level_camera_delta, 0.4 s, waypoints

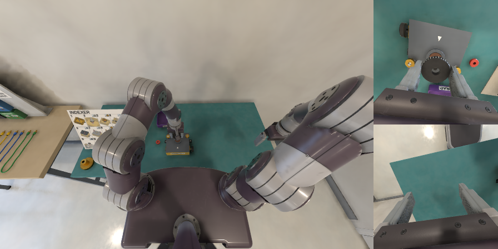R 391 556 255, 0 100 0, -100 0 0, 94. L -65 719 382, 0 100 0, -100 0 -3, 57. Base. Head 0 57. Camera 861, 0 84 54, 100 0 0

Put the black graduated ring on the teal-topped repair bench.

R500500500 L424490472499500500495 B500500500
